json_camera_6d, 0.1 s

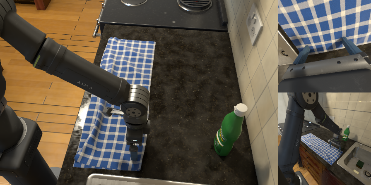R -12 164 866, -1 63 78, 7 -77 63, 110. Camera 790, 1 -63 -77
{"arm": {"position": [-0.012, 0.164, 0.866], "rotation": [-0.997, -0.062, 0.038, 0.072, -0.773, 0.631], "gripper": 0.110}}

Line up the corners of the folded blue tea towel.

{"arm": {"position": [-0.015, 0.153, 0.851], "rotation": [-0.998, -0.058, 0.037, 0.068, -0.773, 0.631], "gripper": 0.110}}
